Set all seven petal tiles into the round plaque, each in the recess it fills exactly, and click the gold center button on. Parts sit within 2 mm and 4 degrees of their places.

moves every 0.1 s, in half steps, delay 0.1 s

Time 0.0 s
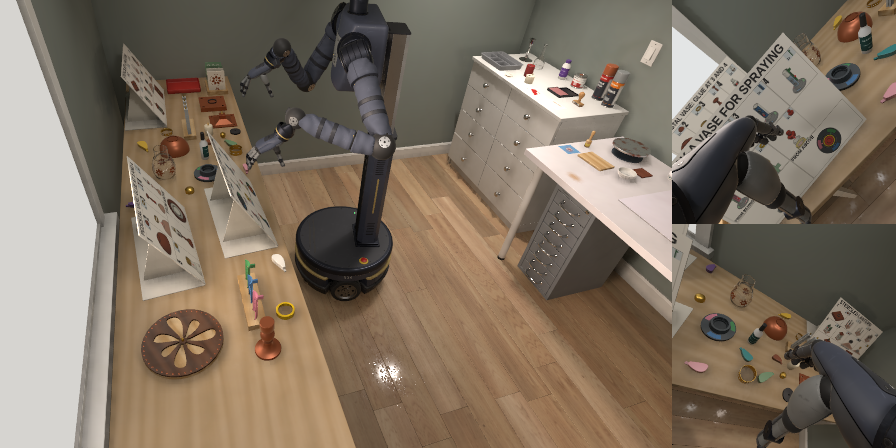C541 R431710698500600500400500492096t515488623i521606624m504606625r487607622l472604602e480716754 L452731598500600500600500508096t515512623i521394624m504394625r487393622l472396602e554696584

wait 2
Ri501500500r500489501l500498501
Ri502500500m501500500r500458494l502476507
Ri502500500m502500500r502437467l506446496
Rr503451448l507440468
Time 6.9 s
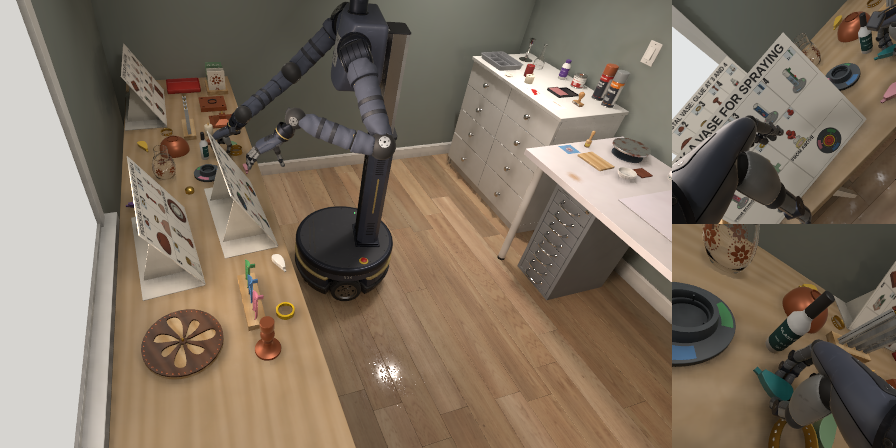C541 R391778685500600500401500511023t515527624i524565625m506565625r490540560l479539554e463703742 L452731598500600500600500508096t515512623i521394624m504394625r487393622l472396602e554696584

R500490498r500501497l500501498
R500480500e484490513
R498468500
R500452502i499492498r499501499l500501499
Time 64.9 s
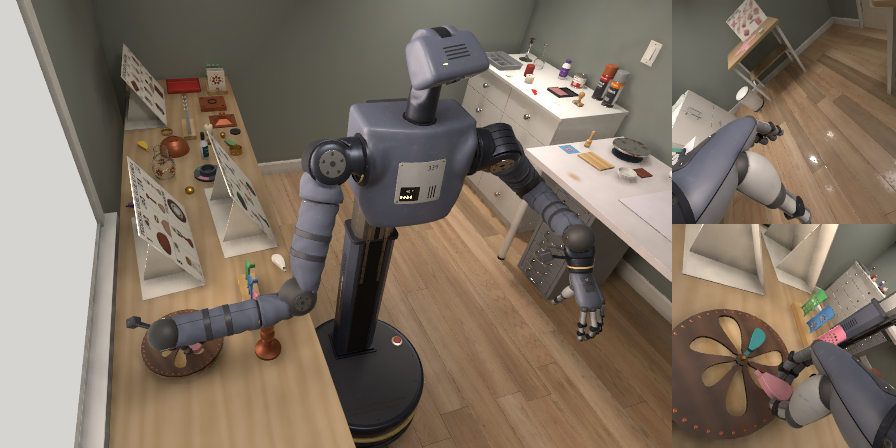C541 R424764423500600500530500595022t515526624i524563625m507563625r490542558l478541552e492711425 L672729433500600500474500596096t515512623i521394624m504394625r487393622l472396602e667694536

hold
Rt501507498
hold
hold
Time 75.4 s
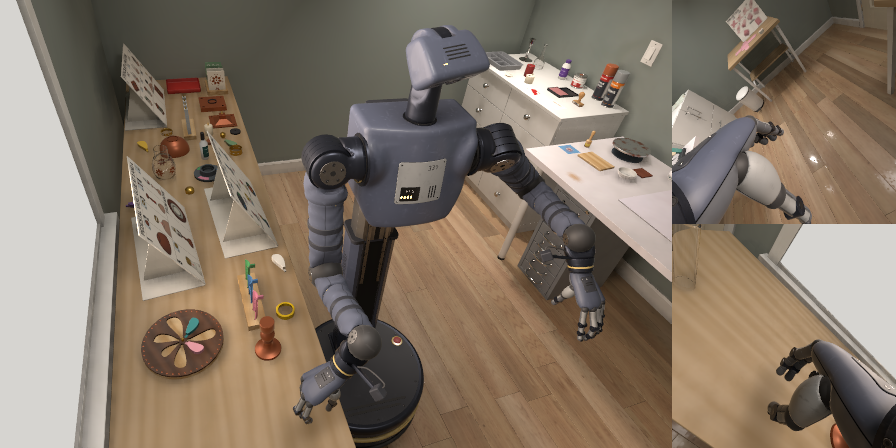C541 R510750373500600501411501454037t515521625i524573625m507572625r490540566l479539560e509724459 L672729434500600500474500596096t515512623i521394624m504394625r487393622l472396602e667694536

R551492481500468498500e491498486
R549492482500468498500e477498478
R541492483500472500500e468496476
R532492485500478500500e472496475
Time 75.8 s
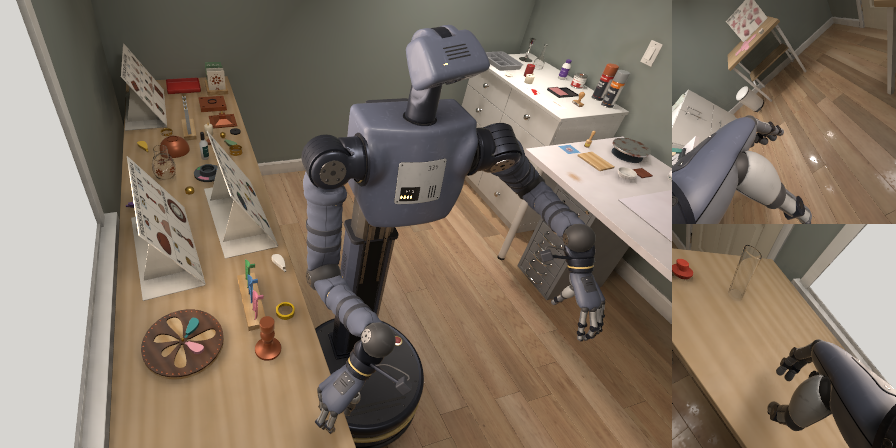C541 R522748369500600500426500433037t515521625i524573625m507572625r490540566l479539560e507724456 L672729434500600500473500596096t515512623i521394624m504394625r487393622l472396602e667695536

R524494489500482498500
R517496492500488498500e483496485
R509496496500492500500
hold
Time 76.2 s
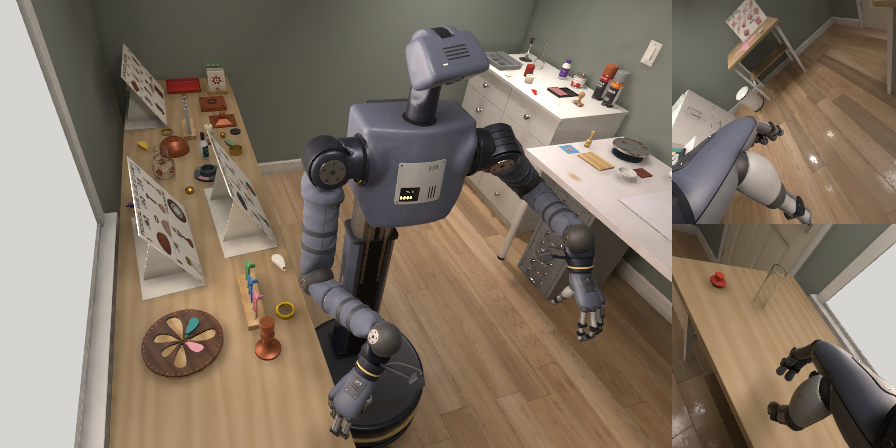C541 R527747366500600500436500423037t515521625i524573625m507572625r490540566l479539560e503723451 L672729433500600500474500596096t515512623i521394624m504394625r487393622l472396602e667695536

hold
R500500500
B499500500
B496500500
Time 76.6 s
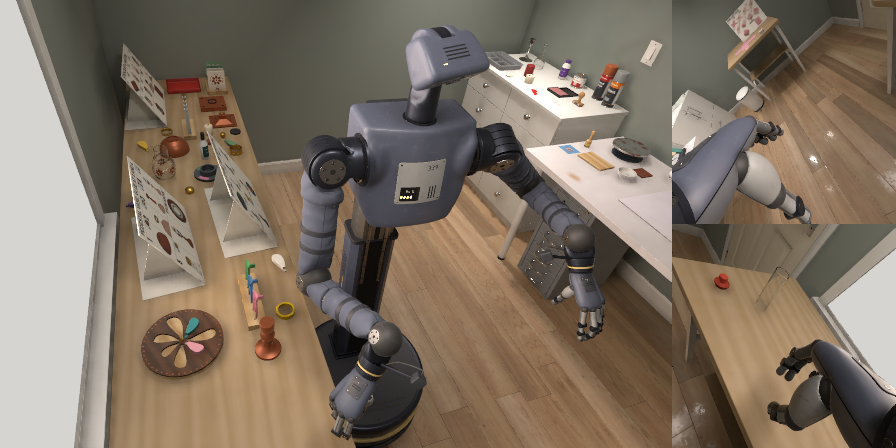C541 R528746366500600500437500422037t515521625i524573625m507572625r490540566l479539560e502723451 L672729434500600500474500596096t515512623i521394624m504394625r487393622l472396602e667694536

R500500502 B493500500
B489500500
B485500500
B481500500
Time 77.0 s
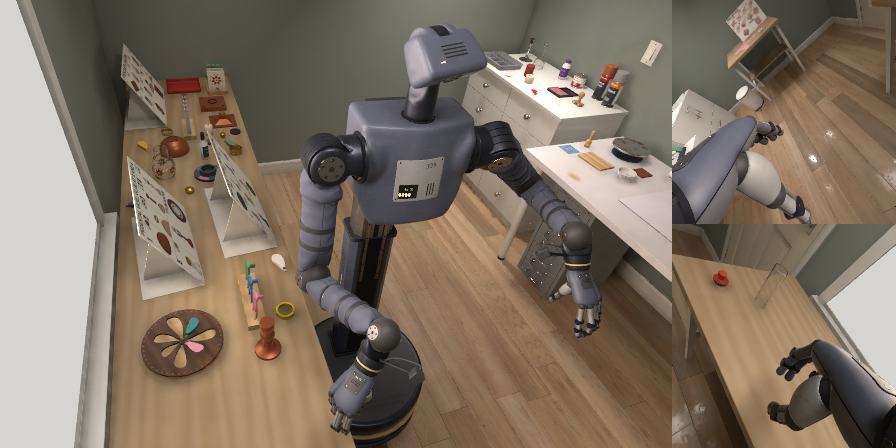C541 R527747370500600500437500422037t515521625i524573625m507572625r490540566l479539560e501723454 L671729437500600500474500596096t515512623i521394624m504394625r487393622l472396602e666694539

B477500501
B473500501
B470500501
B467500501
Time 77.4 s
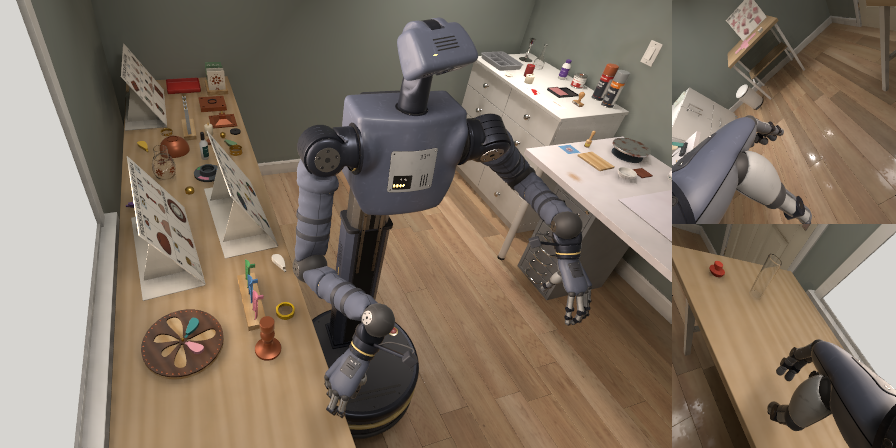C541 R524747380500600500437500422037t515521625i524573625m507572625r490540566l479539560e499723463 L669729447500600500473500596096t515512623i521394624m504394625r487393622l472396602e663694549

B463500501
B460500501
B457500501
B454500501
